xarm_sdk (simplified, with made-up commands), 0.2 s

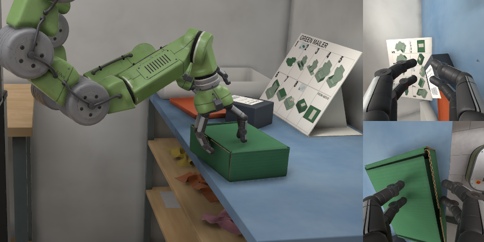R 491 -55 79, 34 2 -94, -94 -4 -34, 69, tips 19 -43 147, 18 42 147, -18 42 147, -18 -43 147. L 555 308 138, 95 -6 -31, -31 2 -95, 24, tips 18 20 147, 18 -20 146, -18 -20 147, -18 20 146. Base. Camera 162 -1470 531, 15 95 -27, 99 -14 5
right.set_servo_cartesian([490.6, -54.6, 78.8, -159.9, 0.1, -87.4])
right.set_gripper_position(466)
right.move_thumb(18.6, -42.8, 146.5)
right.move_index(18.4, 42.3, 146.6)
right.move_middle(-18.4, 42.5, 147.0)
right.move_ring(-18.4, -42.7, 146.6)
left.set_servo_cartesian([555.4, 308.1, 138.2, -108.0, -0.1, -93.6])
left.set_gripper_position(165)
left.move_thumb(18.4, 20.1, 146.7)
left.move_index(18.4, -20.4, 146.4)
left.move_middle(-18.4, -20.1, 146.8)
left.move_ring(-18.4, 20.5, 146.4)
base.move(0.0, 0.0, 0.0)

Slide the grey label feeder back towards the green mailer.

right.set_servo_cartesian([485.0, -55.6, 89.7, -159.9, 0.0, -87.7])
right.set_gripper_position(536)
right.move_thumb(18.6, -50.8, 146.5)
right.move_index(18.4, 50.3, 146.6)
right.move_middle(-18.4, 50.5, 147.0)
right.move_ring(-18.4, -50.7, 146.6)
left.set_servo_cartesian([556.1, 308.7, 148.3, -108.1, -0.3, -93.6])
left.set_gripper_position(234)
left.move_thumb(18.4, 28.1, 146.7)
left.move_index(18.4, -27.9, 146.4)
left.move_middle(-18.4, -28.1, 146.8)
left.move_ring(-18.4, 28.0, 146.4)
base.move(0.1, 0.0, 0.0)
